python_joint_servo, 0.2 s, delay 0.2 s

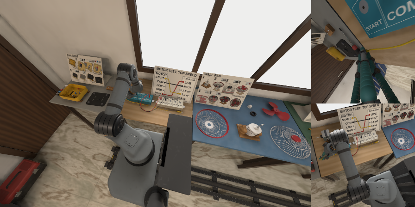R joints 21 68 67 95 60 53 -86, 422 -439 63, 68 -1 -73, -72 -12 -68, 14. Torso joints 853. Base. Head -77 54. Camera -44 98 857, 13 -57 -81, -98 -22 0
arm.servo_j([0.360, 1.179, 1.173, 1.665, 1.056, 0.921, -1.507])
arm.gripper.move(0.014)
torso.move(0.853)
base.move(0.000, 0.000, 0.000)
head.move(-1.350, 0.949)

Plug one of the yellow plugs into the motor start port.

arm.servo_j([0.349, 1.147, 1.110, 1.685, 1.024, 0.829, -1.425])
arm.gripper.move(0.000)
